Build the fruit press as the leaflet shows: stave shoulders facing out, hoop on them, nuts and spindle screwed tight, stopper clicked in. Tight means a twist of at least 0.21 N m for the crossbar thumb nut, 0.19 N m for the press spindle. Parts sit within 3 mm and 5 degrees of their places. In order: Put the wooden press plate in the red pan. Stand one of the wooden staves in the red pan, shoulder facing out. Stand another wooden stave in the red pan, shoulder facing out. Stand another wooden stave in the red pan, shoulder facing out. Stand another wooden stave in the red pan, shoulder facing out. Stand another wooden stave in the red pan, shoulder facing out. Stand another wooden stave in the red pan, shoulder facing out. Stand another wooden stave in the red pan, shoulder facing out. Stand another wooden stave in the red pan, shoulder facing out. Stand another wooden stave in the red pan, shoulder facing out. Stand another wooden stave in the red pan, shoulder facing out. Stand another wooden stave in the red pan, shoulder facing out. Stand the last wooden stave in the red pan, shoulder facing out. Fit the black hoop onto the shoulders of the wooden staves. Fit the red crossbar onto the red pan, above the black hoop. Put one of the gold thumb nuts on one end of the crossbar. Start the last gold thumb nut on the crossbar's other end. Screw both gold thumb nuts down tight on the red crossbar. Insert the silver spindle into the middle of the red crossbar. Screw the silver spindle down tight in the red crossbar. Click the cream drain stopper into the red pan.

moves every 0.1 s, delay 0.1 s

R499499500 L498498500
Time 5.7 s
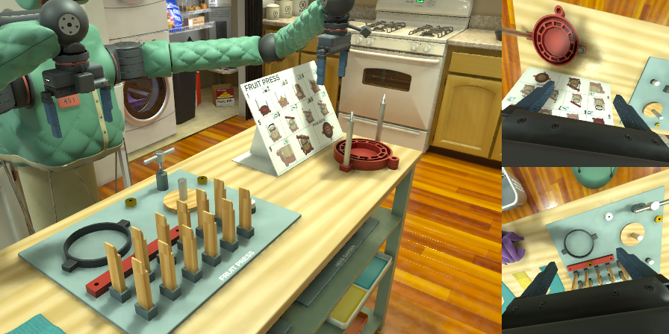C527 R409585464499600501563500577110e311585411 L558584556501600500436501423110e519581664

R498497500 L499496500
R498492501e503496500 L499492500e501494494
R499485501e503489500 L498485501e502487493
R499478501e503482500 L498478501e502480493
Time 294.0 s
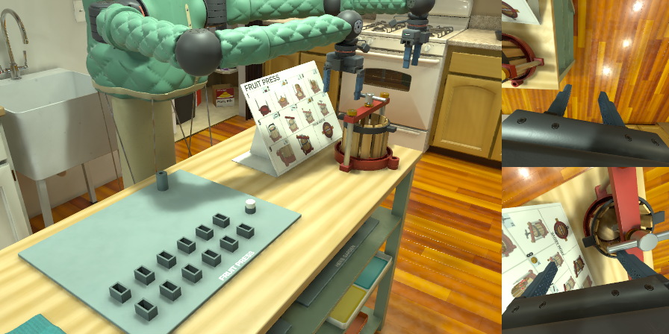C527 R576604591501600500570500428110e468555524 L644592632500600500574500568050e588548747

R536500513
R538499497
R531499478
R520498466
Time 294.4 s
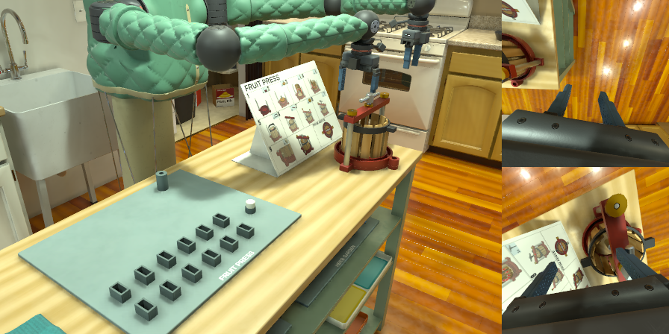C527 R591605592500600501570501428109e477555533 L644593632500600500574500568050e588548747

R502498460
R487498460
R472499469
R464498482
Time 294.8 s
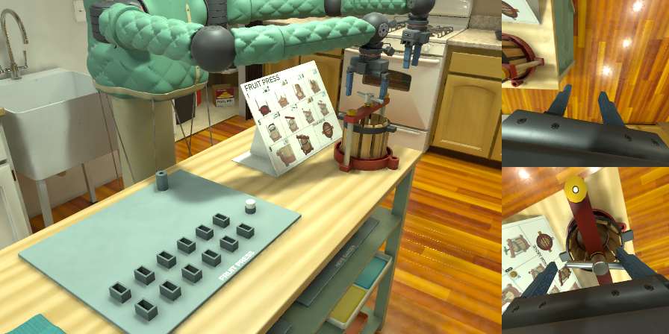C527 R588605577500600501570500428109e470555526 L644592632500600500574500568050e588548747

R461499500
R462499516
R473500531
R487500539
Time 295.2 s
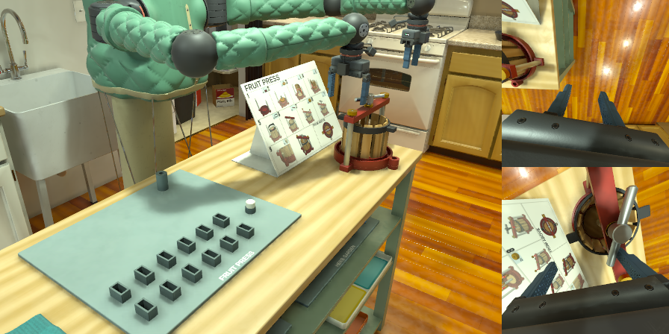C527 R574605581501600500570499428110e462556519 L644592632500600500574500568050e588548748

R504500541
R519499535
R532499521
R538499506
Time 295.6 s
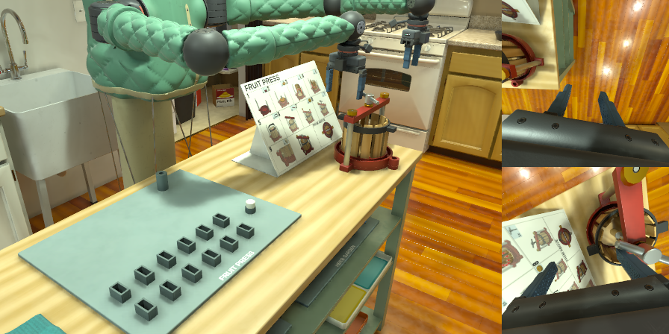C527 R581605595500600500570500428109e472556528 L644592632500600500574500568050e588548747

R536498488
R529498474
R513498463
R497498460
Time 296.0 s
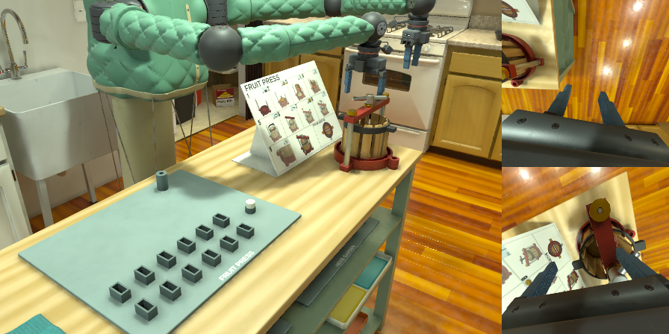C527 R593606586500600501570501428109e477555532 L644593632500600500574500568050e588548747

R480498463
R469498473
R461498489
R459499505
